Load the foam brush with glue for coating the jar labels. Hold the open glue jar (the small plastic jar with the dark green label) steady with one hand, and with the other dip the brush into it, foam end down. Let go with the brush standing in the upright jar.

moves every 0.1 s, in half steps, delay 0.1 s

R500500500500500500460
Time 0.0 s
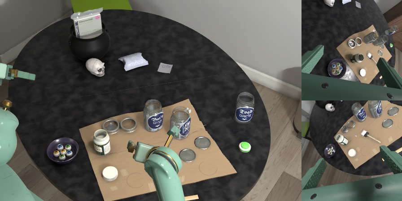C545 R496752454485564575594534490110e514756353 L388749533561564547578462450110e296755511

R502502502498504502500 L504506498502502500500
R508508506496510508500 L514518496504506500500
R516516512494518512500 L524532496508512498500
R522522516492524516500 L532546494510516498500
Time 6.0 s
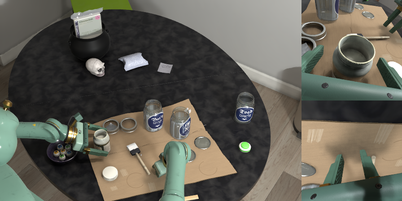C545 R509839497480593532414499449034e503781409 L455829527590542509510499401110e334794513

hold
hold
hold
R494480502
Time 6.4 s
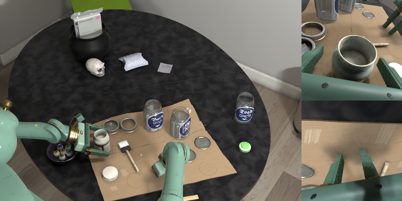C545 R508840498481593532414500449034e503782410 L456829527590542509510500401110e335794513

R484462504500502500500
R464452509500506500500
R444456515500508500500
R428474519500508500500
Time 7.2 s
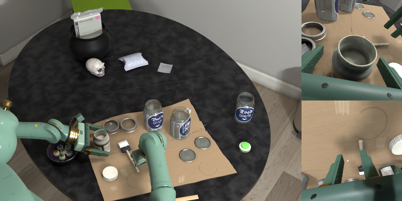C545 R489832504484593534410500457034e502780413 L456829527590542509511500401110e335794513

R476530506500502502500
R488528502
R494520500
R496510500
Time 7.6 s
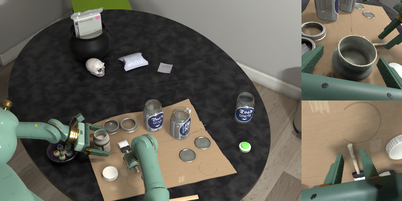C545 R483839505484593534409499459034e499784415 L456829527590542509510500401110e335794513

hold
R500500498
hold
hold
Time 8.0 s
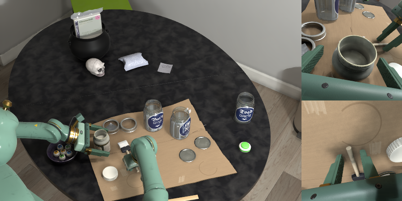C545 R483840505484593534409500458034e498784415 L456829527590542509510500401110e335794513

R500498500
R500498500502500498466 L500498500500500500460
L500498500500500500460
R500500500500500500500 L500498498502500500460
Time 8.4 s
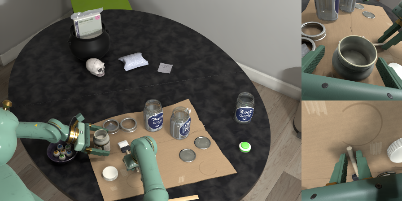C545 R483840505485593535409501458008e498784414 L456829527590542509511499401090e335794513

R498498500 L500498498502500500484
hold
hold
R498490498498504502500
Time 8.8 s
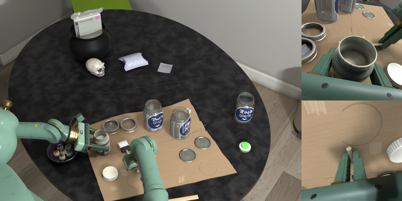C545 R483840505485593534409500458008e498784414 L456829527590542510511500401063e335794513

R492472496494508506500 L500500500500500500494
R484452492488514510500
R476436490484518514500
R472430490482522518500
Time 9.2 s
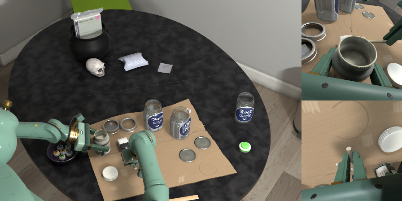C545 R480833504482594530406493466008e499781416 L456829527590542509510500401063e335794513

R468428492482524518500
R468430492480524518500
R466432493480522520500
R468440494482522518500
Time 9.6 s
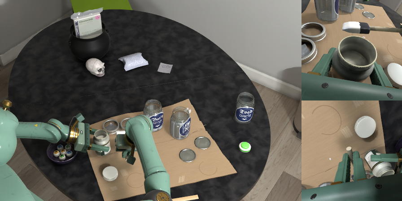C545 R474817502474594521404477486008e501773419 L456829527590542509510500401063e335794513

R472448496482520516500
R478460498486516514500
R484470500490512510500
R490482498
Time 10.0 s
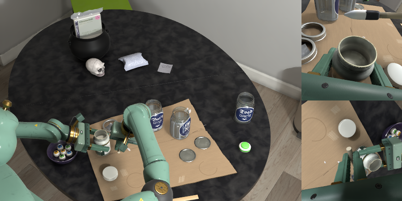C545 R468807502466593515406465503008e501765423 L456829527590542510511500401063e335794513

R496494498498502502500
hold
hold
R492488500496506504500
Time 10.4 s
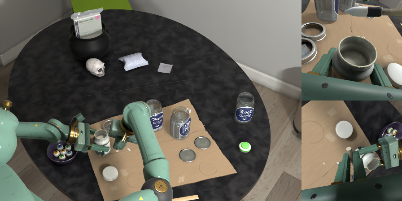C545 R467806502465593513407464505008e500764424 L456829527590542510511500401063e335794513

R484474500492512508500
R476462500488516512500
R470456502484520516500
R468454504480524518500
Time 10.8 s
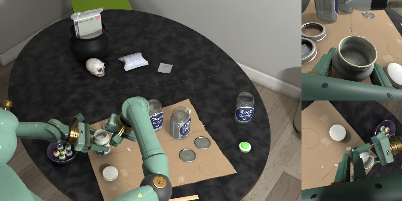C545 R463800502460591511411458517008e500761425 L456829527590542510511500401063e335794513

R468454504480524518500
R468456506482524520500
R470460508482524520500
R472462510480524518500
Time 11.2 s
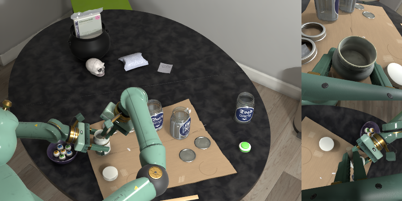C545 R456790503448585506423450540008e498755429 L456829527590542510511500401063e335794513

R474464510480524518500
R476468510482526518500
R476470512482526520500
R478470516482524520500e486506514
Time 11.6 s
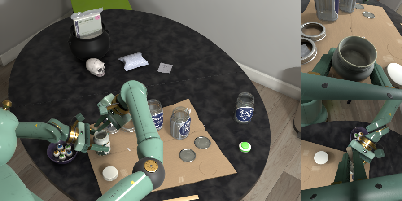C545 R451783505438578505440449561008e495751432 L456829527590542510511500401063e335794513

R480474516482524518500e486514514
R482478516482524518500e488516510
R486478518482524518500e486518510
R486480518482524518500e488518510
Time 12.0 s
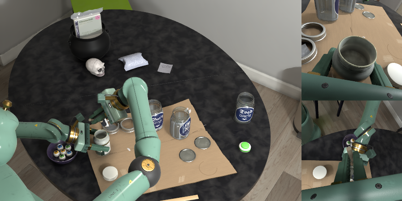C545 R446777509428570506460451578008e492753435 L456829527590542510511500401063e335794513

R488484520482524518500e488518508
R492486520482526520500e490518508
R494488522482526520500e490520506
R496492522482524518500e488522506
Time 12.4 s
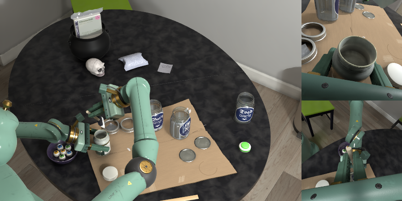C545 R444774514421560511483460590008e489757437 L456829527590542510511500401063e335794513

R500496522480524518500e488522506
R502498522482526518500e492522504
R504500522482526518500e490524502
R508504524482524518500e488524500
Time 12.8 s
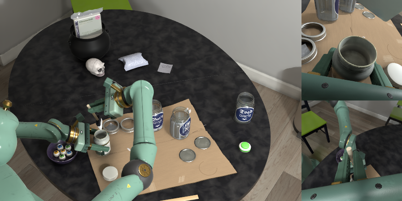C545 R444773519416551519505473596008e487761438 L456829527590542510511500401063e335794513

R510508524482524518500e494520500
R510512522482524518500
R514512520484524516500
R514514518486520514500
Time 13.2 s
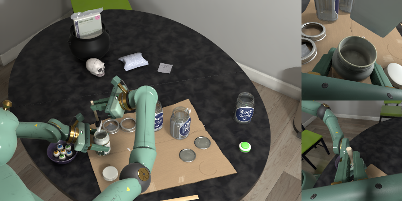C545 R447775524414542528525489596008e485766438 L456829527590542510511500401063e335794513

R512512514488514512500
R508510510492510508500
R504506506496508504500
hold
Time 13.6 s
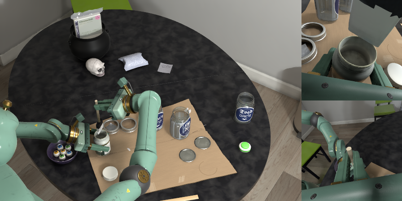C545 R449778527414538533536499593008e485768438 L456829527590542510511500401063e335794513

R500502500498502500500
R500500500
R500498498500500500500
hold
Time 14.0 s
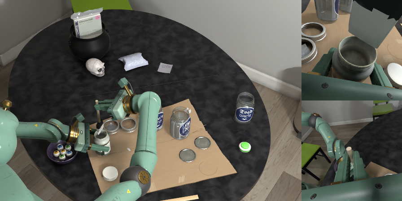C545 R449778527414538534537500593008e485768437 L456829527590542510511500401063e335794513

R500500500
hold
hold
R500508498
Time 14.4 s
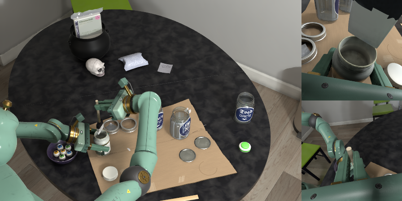C545 R449778527414538534537500593008e485768438 L456829527590542510511500401063e335794513

R500518496
R500522498
R500524500
R498534500
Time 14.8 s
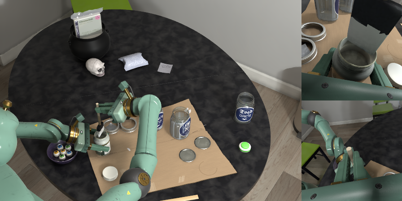C545 R449782527414538534537500593008e485770437 L456829527590542510511500401063e335794513

R498544498
R500554498
R500560500
R500556500
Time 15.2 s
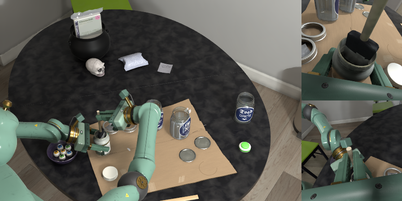C545 R449793527414538534537500593008e483774437 L456829527590542510511500401063e335794513

R500550498
R500538500
R498524500
R500510500
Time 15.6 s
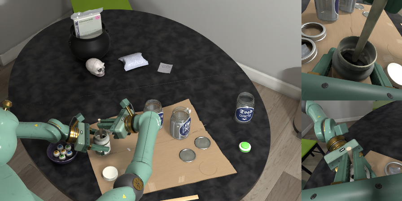C545 R449803527414538534537500593008e480778438 L456829527590542510511500401063e335794513

R500502498
hold
hold
R500500500
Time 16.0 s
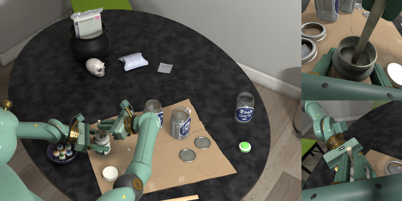C545 R449804527414538534537500593008e479778438 L456829527590542510511500401063e335794513

R500500500500500500540
R500498500500500500540
R500498500500500500537
hold
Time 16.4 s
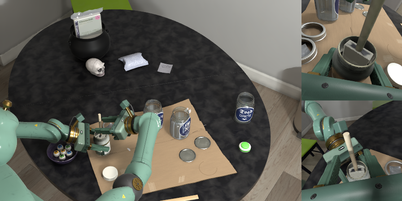C545 R449804527414538534537500593048e479778438 L456829527590542510511500401063e335794513

hold
hold
hold
hold
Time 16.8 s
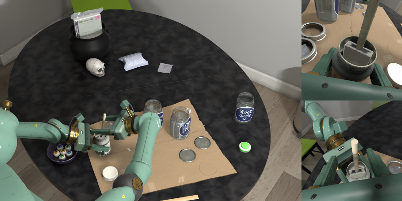C545 R449804527414538534537500593059e479778438 L456829527590542510511500401063e335794513

R516490492 L498500498500500500540
R534480485 L498500498500500500540
R554470477 L500498498500500500530
R564460473 L498496498
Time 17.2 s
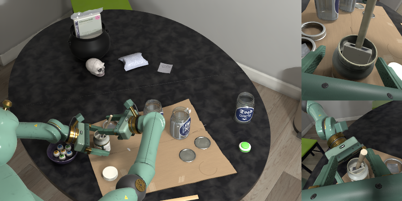C545 R454801525414538534537500593059e481777437 L455829527590542510511500401110e335794513

R566456473 L484490498e484488506
R560456475e518482492 L468480498e468476512
R548460479e510486496 L450468495e452464513
R536466485 L440460493e440458511
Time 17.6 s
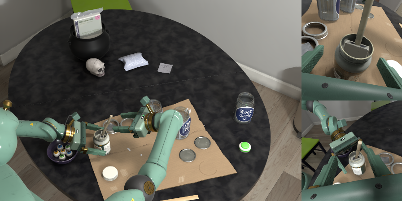C545 R469792519414538535537500593059e488773433 L451826527590542510511500401110e331792514

R526474488 L440456493
R516482492 L446456493
R508490496 L456460493
L466466493
